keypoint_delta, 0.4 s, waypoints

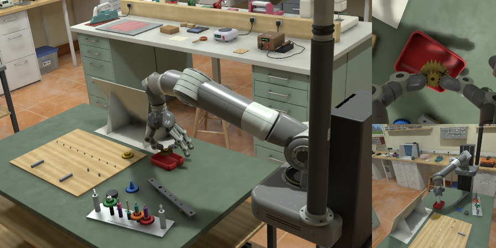R -160 972 1804, 6 100 -2, 97 -6 -25, 19, tips 0 -24 159, 30 95 176, 0 19 160, -30 95 176. Base. Camera 1042, -4 43 90, 100 8 0

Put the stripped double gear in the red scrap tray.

R502509500511498497482501504t500504498i500502499m500494497r500501500 B500500500
